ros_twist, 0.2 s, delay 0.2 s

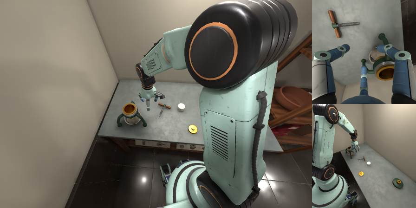R 430 153 160, 0 1 -100, -30 95 1, 74, tips 0 -47 147, 38 22 147, -38 22 147. Base. Camera 43 194 700, 56 -13 -82, -22 -98 0

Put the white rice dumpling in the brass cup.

twist: {linear: {x: 0.004, y: -0.234, z: -0.041}, angular: {x: 0.00, y: 0.00, z: 0.00}}
gripper: {position: 0.078}
thumb: {thumb_x: 0.000, thumb_y: 0.000, thumb_z: 0.000}
index: {index_x: 0.000, index_y: 0.000, index_z: 0.000}
middle: {middle_x: 0.000, middle_y: 0.000, middle_z: 0.000}
cmd_vel: {linear: {x: 0.000, y: 0.000}, angular: {z: 0.00}}
